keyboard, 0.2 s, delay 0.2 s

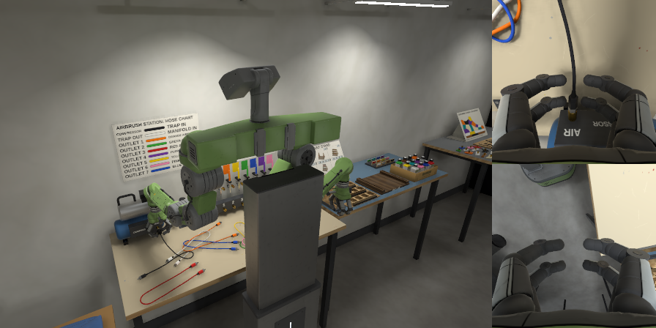R 452 809 1266, 0 100 -1, -27 1 96, 25, tips 18 -20 131, 18 21 131, -18 20 131, -18 -21 131. L -479 928 1278, 0 100 0, -87 0 -48, 22, tips 19 20 131, 18 -18 130, -18 -19 130, -18 19 130. Base. Camera 982, -1 39 92, 100 3 0

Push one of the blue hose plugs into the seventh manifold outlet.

R> a30 f6 w43 e2 L> d3 r13 s6 z4 index 0 2 0 middle 0 1 0
